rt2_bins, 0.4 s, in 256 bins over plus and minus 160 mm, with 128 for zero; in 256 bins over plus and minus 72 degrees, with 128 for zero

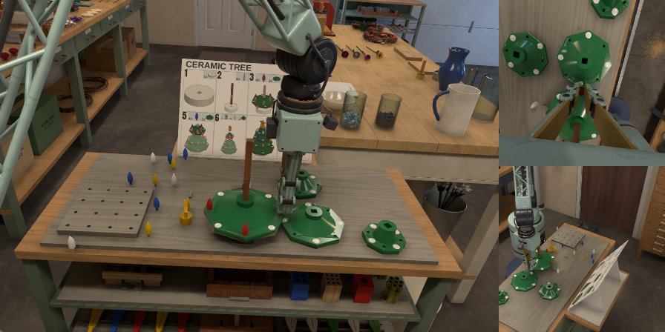R 431 -508 84, 0 0 -100, -100 -2 0, 12. Camera -282 -390 613, 85 -3 -52, 0 -100 6

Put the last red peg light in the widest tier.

0 128 128 128 128 128 128 218
